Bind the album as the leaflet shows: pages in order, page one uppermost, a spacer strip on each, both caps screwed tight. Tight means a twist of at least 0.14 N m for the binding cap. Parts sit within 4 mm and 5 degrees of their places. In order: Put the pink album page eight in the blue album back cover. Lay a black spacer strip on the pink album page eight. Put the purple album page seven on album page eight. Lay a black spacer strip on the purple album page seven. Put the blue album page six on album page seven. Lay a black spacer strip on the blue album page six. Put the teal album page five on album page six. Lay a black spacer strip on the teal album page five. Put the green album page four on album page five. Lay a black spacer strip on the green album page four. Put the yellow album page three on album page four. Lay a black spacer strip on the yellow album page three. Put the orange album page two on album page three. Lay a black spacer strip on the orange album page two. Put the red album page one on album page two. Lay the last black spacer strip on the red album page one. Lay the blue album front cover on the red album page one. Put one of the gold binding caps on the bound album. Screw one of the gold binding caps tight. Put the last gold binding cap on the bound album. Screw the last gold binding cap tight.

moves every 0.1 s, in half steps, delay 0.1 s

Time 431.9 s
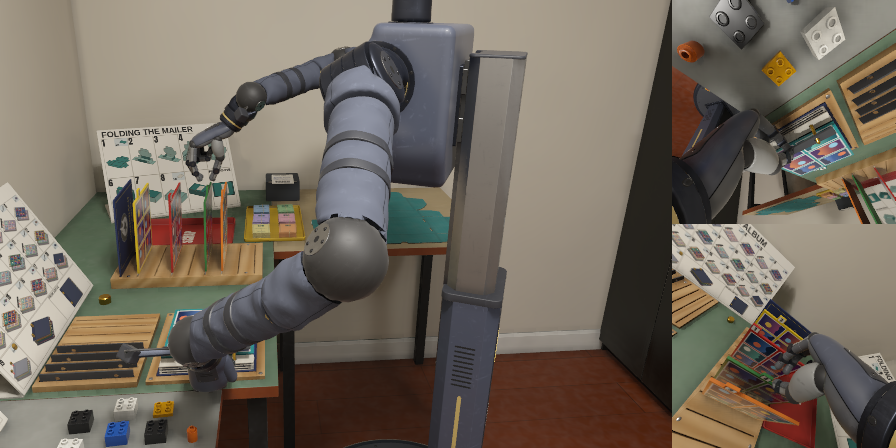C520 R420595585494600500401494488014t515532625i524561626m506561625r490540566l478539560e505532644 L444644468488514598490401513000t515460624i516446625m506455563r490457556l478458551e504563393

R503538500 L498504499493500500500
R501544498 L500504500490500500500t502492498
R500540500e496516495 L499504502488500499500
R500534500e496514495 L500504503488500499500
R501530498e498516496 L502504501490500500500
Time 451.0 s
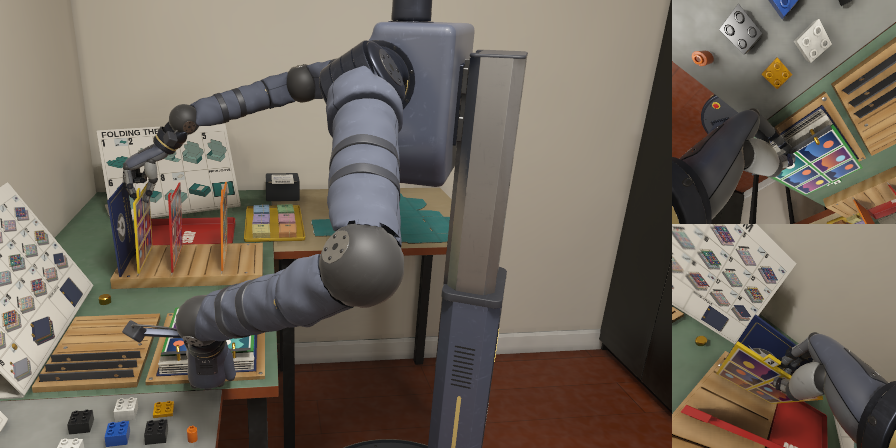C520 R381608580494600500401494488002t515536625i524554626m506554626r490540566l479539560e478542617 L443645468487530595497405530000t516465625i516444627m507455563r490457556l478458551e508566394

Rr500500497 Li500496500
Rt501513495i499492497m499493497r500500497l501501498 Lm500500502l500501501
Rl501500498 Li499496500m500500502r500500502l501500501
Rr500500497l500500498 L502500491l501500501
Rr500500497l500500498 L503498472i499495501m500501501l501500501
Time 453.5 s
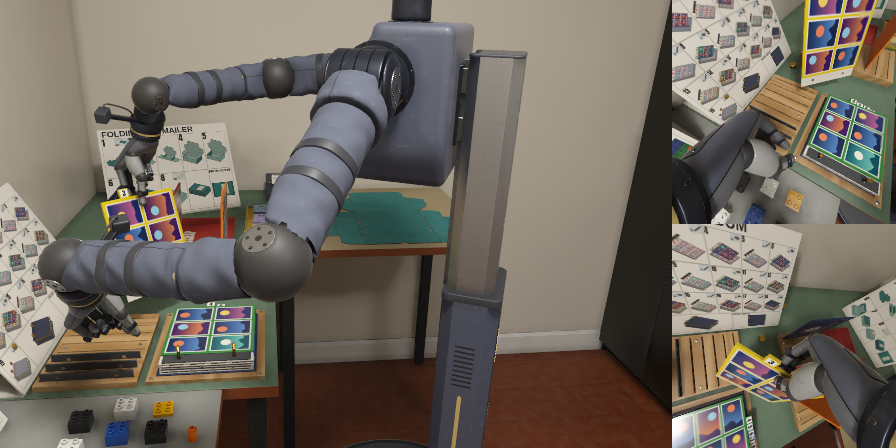C520 R400594528524594475426535558000t515538624i524553625m506554625r490543556l478542551e464535583 L413626457547584527575478438001t515465624i516442626m506457574r490460566l479461560e482569401

R549528494466536472500t502514495e512542534 L476496502496554539500
R550534490462532474500e518542546 L476496502496554539500
R551538488458528476500e523550552 L477494500496554539500
R552538487455526476500e532562554 L478494499496552539500
R552538487455526476500e542568554 L484496498496546535500
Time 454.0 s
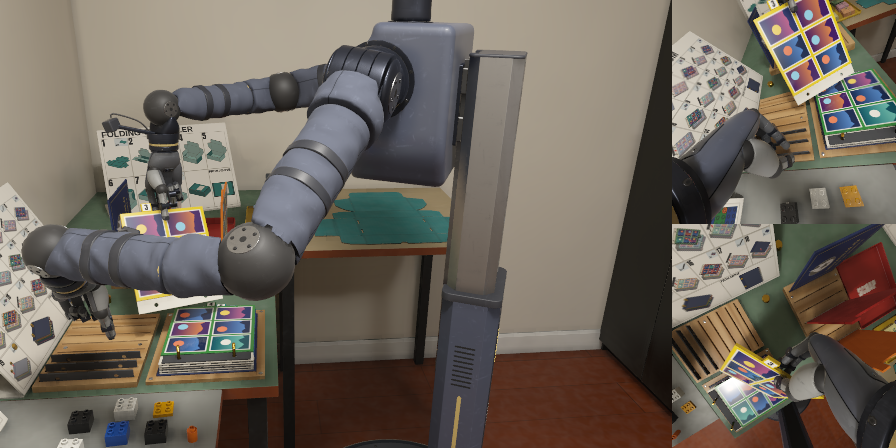C520 R413601524531572438460569561000t515538624i524553625m506554625r490543556l478542551e469546593 L405626456520598505539497408001t515465624i516442626m506457574r490460566l479461560e476570405

R554538485455526476500 L488498499498534526500
R554540485456526479500 L493500500498520516500
R554542485457526480500 L496500499500510507500
R550538483465522484500
R547534480474518491500
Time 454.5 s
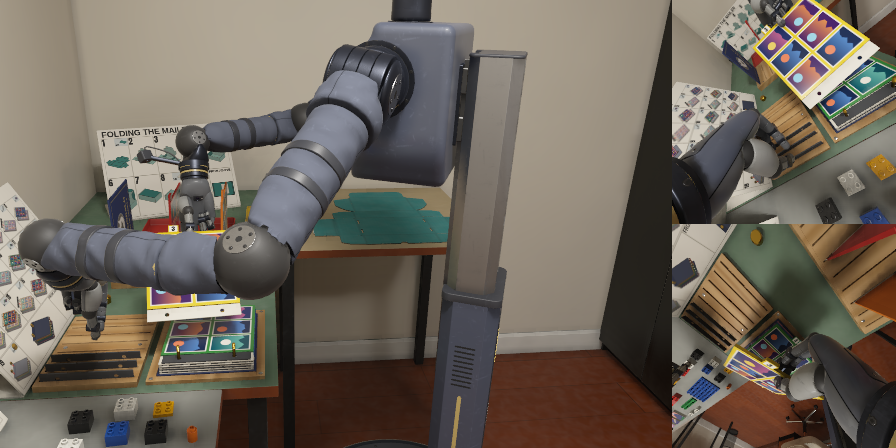C520 R428611518523534409490594532000t515538624i524553625m506553625r490543556l478542551e482566606 L401625455500600500512500401001t515465624i516442626m506457574r490460566l479461560e475571406

R541530478484514495500
R534526481488510496500
R522520487491506498500
R509516494
R502512501
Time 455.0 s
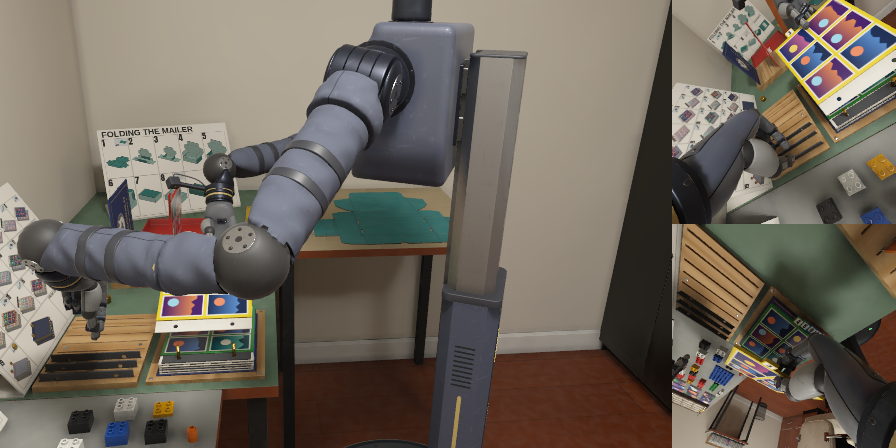C520 R437618513513518402498598517001t515538624i524553625m506553625r490543556l478542551e493577609 L402625455500600500512500401001t515465624i516442626m506457574r490460566l479461560e475571406

R499508502
R500504500
R500502500
R500502500
hold
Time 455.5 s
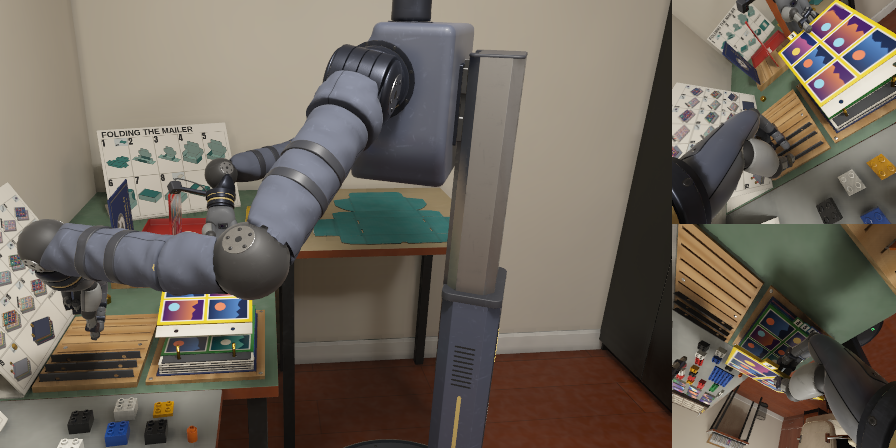C520 R437620513512517402498598517001t515538624i524553625m506553625r490543556l478542551e493578608 L401625455500600500512500401001t515465624i516442626m506457574r490460566l479461560e475571406

hold
R503512500501502498500 L494510515t500502500i500498500
R503524500 L483522532
R502526501501502498500 L472534547
R502520501501502498500 L465544556
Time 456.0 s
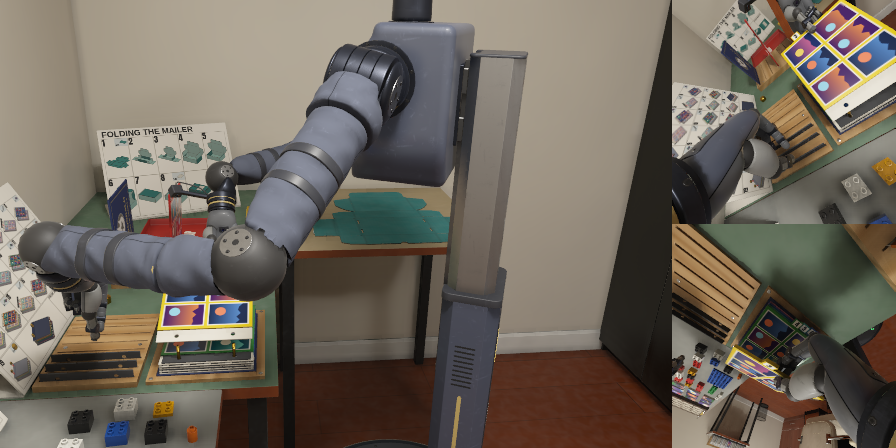C520 R438623513512518402499598518001t515538624i524553625m506553625r490543556l478542551e494579607 L400628459500600501512501401003t515466624i516440625m506457574r490460566l479461560e473573409

R501514498506502499500 L462546561
R501508498509500502500 L464542558
R501504498512500501500 L473534542
R500504500512500501500e486486499 L484524528
R500504500512500501500 L493512512
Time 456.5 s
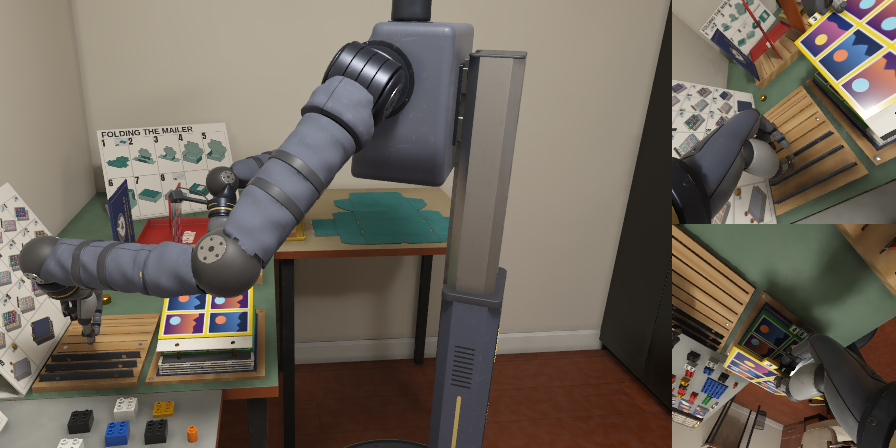C520 R438627513511524404499597524000t515538624i524553625m506553625r490543556l478542551e493579606 L390639473500600500512500401003t515467624i516440625m506457574r490460566l479461560e463580425

R500502500509500502500t503515495m500495498 L499502504
hold
R502500501
hold
L500500500
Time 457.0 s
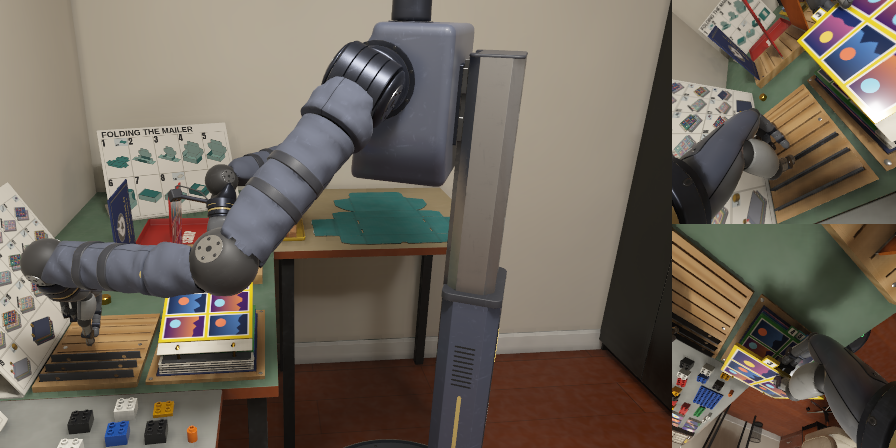C520 R438628513511530405498595530000t516538624i524553625m507554625r490543556l478542551e491577606 L389641475500600500512500401003t515467624i516440625m506457574r490460566l479461560e463580426

R500500500503500500500 L500502500
R502504501504500501500 L500516500
R502508501509500502500 L500530500
R502512501512500501500 L500534500
R502512501512500501500 L502532501
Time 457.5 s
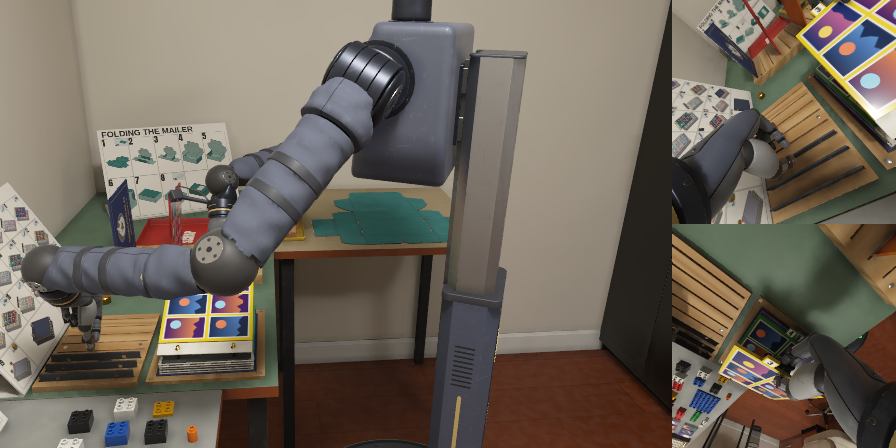C520 R438629513510534406498594534000t516538624i524553625m507554625r490543556l478542551e490576606 L389644475500600500512500401003t515467624i516440625m506457574r490460566l479461560e462581428

R502514501510500503500 L503526500
R502512501510500503500 L503520500
R502510501512500501500 L500512500
R502510501509500502500
R500506500504500501500 L500500500
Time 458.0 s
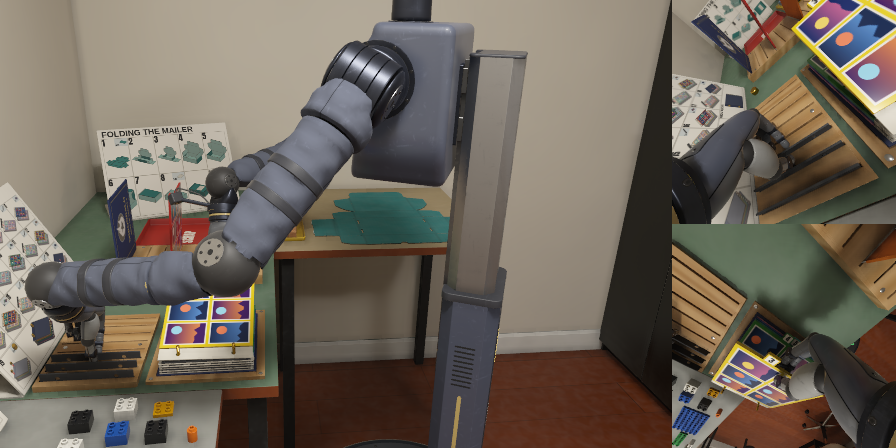C520 R438633513510544411496590544000t516539624i524553625m507554625r490543556l478542551e488575604 L390651475500600501512501401003t515467624i516440625m506457574r490460566l479461560e462583431

hold
hold
hold
R498512503506496502500t501507498i499496499m499497499 Lt500495500i500505500
R498524506510490503500t499500500i500499500m500499500
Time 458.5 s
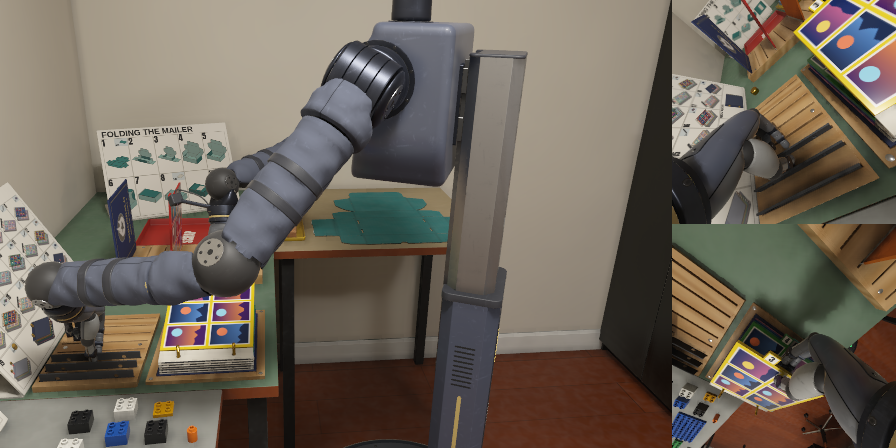C520 R438634514510546412495589546000t516539624i525554625m507554625r490543556l478542551e488575603 L390651475500600500512500401003t515467624i516440625m506457574r490460566l479461560e462583431

R498528506513488502500t500498500i500501500m500501500 Lt500495500i500506500
R500528507516488502500t500497500i500502499m500503499 Lt500496500i501506500
R500520513516492502500t500497499i500504499m500504499 Lt500496500
R499514522516496505500t500494500i500508500m500507500r500499502l500499502 Lt500499500i500503499
R496506529516498505500i500508500r500497503l500499504 Lt501495498i501506497m500500499r500500499l500500499
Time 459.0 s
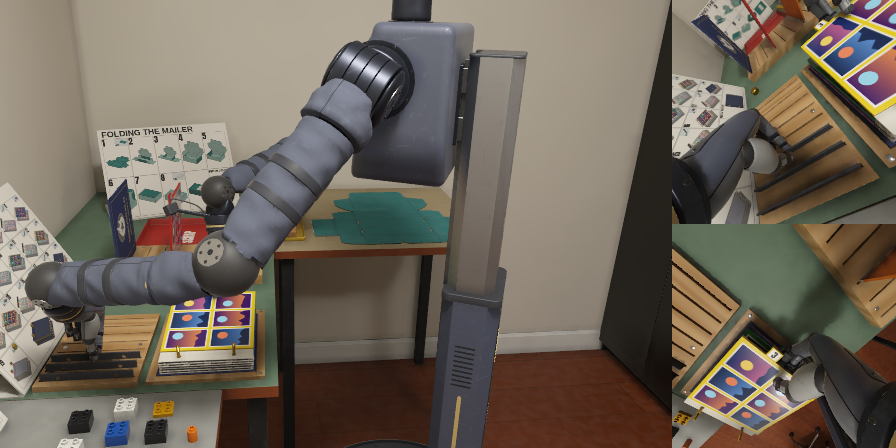C520 R438641517517558420489582557008t516535624i525558625m507558625r490543556l478541551e485574600 L390651475500600501512501401000t515461625i516446626m506457574r490460566l479461560e462583431

R495496534518500503500t499497501i499504500r500499505l500499503e489478512 L500496500498498499500t501491496i502510496m500500497r500500497l500500497
R493470540513504502500i499500500m499501500r500499503l501498503 L500472500t501491497
R492444544507506500500r500500502l501498503 L504448498502492494500m500500497r500500497l501500497
R492424544503508500500r500500502l501499503 L515446494505472476500t501493498m500500497r500500497
R493420542500508500500r500500502 L523454490506450459500m500500497r500500497l501499498
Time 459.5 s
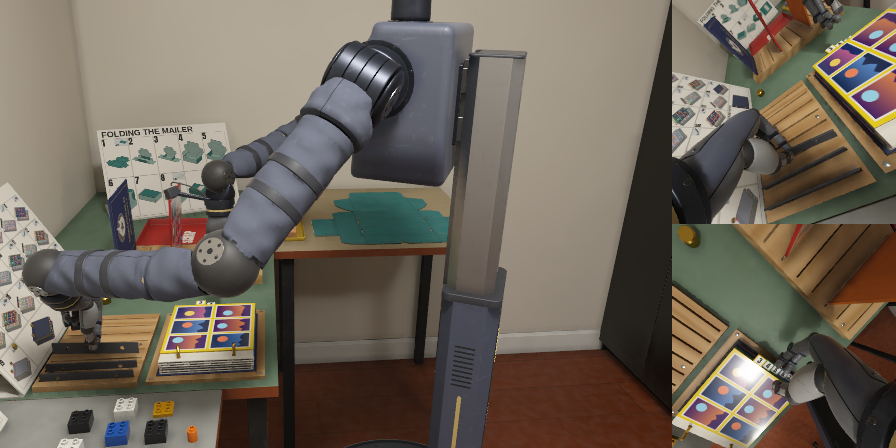C520 R436634527513567427488574566017t515531625i524563626m506563626r490541561l479539557e484569605 L390643475504600501518500402000t515460624i517447625m506457570r490460563l479461556e463582428

R495436534500506500500r500500502l500500502 L526460489507440450500t501492497m500500497r500500497l500500498
R496456522500506500500r500500502e499474524 L526464489510438447500
R497478510r500500502 L528466486510438447500m500500497r500500497l500500498
Rr500500502 L529468484507436448500
L532470484507436448500t502492498m500500497r500499498l500499498e528488463
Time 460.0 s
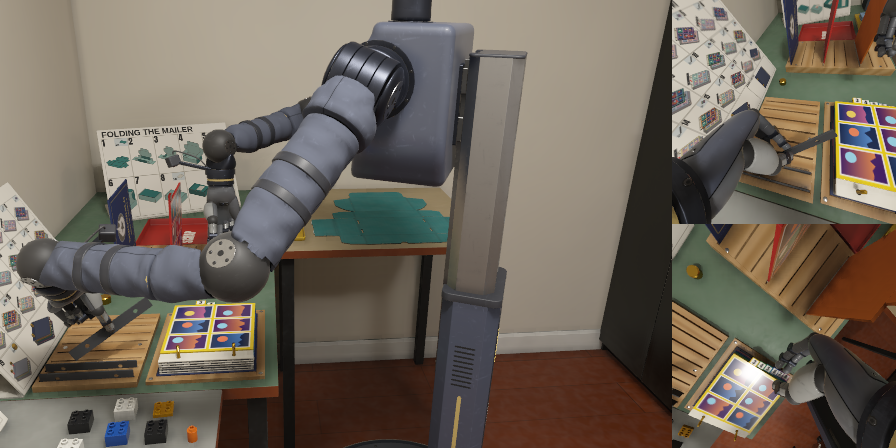C520 R435621534509567426492574567017t515531625i524563626m506563626r490541565l478538559e484561614 L399632472543587523566486426000t515460624i517447625m506456566r491460559l479460553e467580421

Rr500499501 L536474485508438446500e533486460
L539480484508438446500
L542484487508438446500i501508497m500499499r499499499l500499499
R500498500 L547490490508438446500
L552498491506440445500
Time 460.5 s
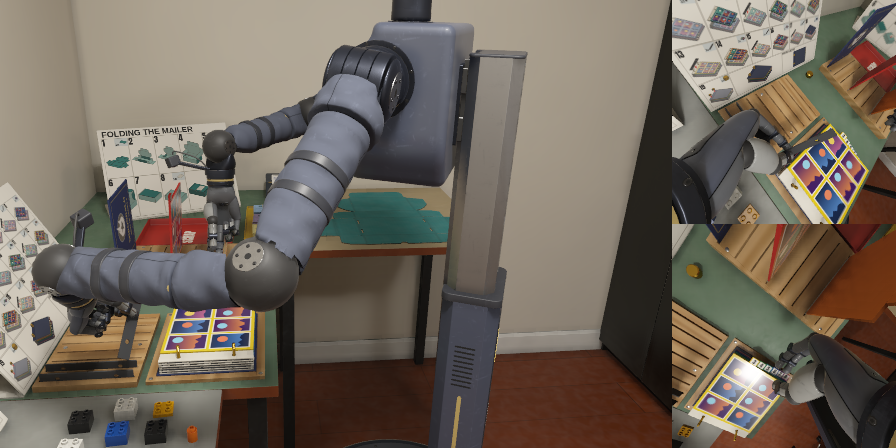C520 R435621534509567426492574566017t515531625i524563626m506563626r490540566l478539559e484561614 L410626469556558559582451471000t515460624i517447626m506456563r490459557l478459551e478577410

L557506490506440445500r500498499
L559512492508440443500
L560514493506442442500
L564516495506442442500
L565516496506442442500
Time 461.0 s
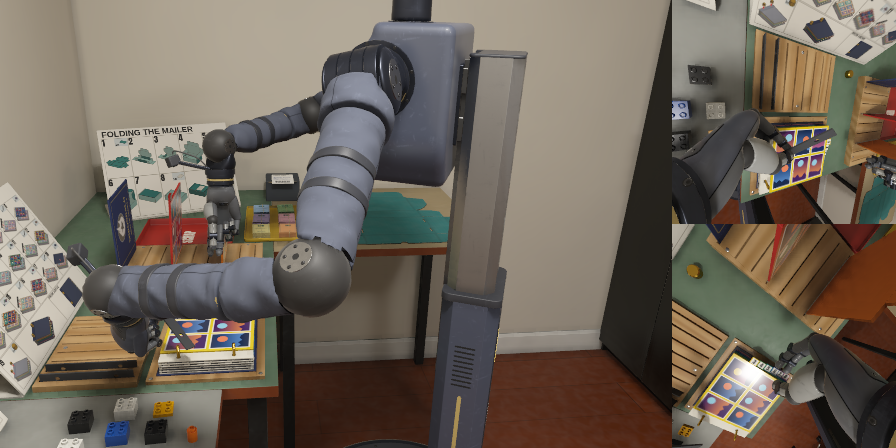C520 R435621534509567426492574566017t515531625i524563626m506563626r490540566l478539559e484561614 L426627468535527590551414506000t515460624i517447625m506455563r490457556l478459551e494573400

L565516496508442443500
L564516498506442445500
L560518500504446448500
L543528500504460461500
L523536500504478478500
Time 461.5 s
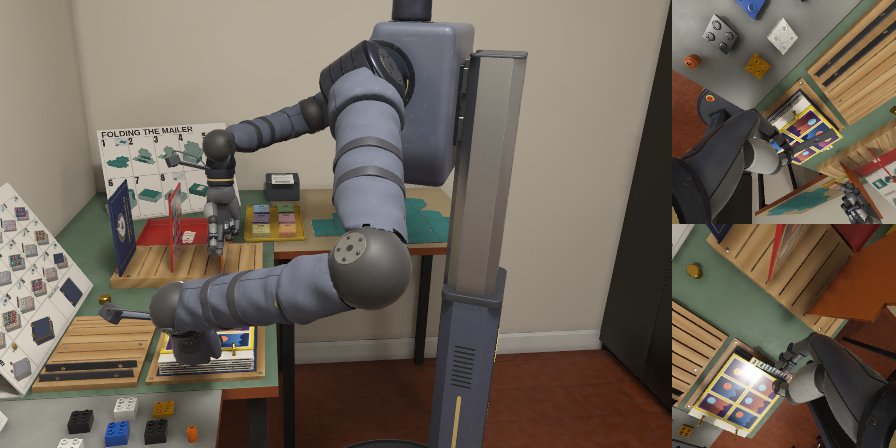C520 R435621534509567426492574566017t515531625i524563626m506563626r490540566l478539559e484561614 L441631468494515599496401514000t515460624i517447625m506455563r490457556l478459551e510567395

L509532502503490490500
L502522501
L501514498
L501510498
L501506498
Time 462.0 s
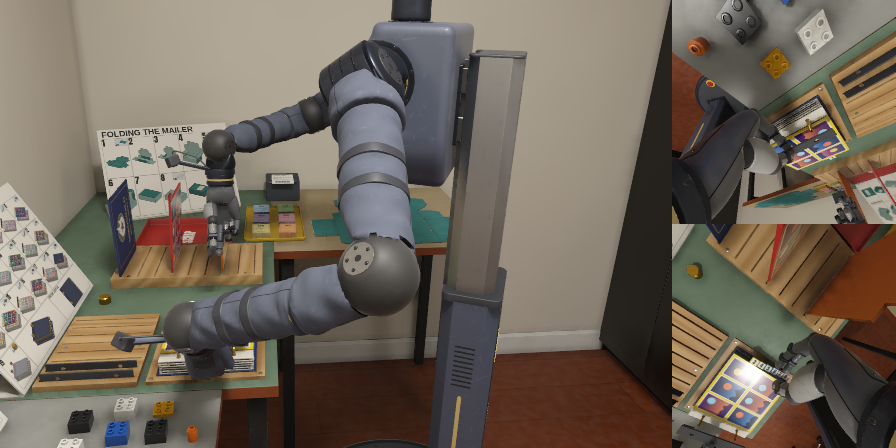C520 R435621534509567426492574567017t515531625i524563626m506563626r490540566l478539559e484561614 L443638468488513598488401512000t515460624i517447625m506455563r490457556l478459551e513570397

L501504498
hold
hold
hold
R501482506505492506500t500504499i500498499m500498499 L500508503498502499500
R499462512512482514500t501508498i499496499m500496498r500501498l501501498 L502514504500502497500
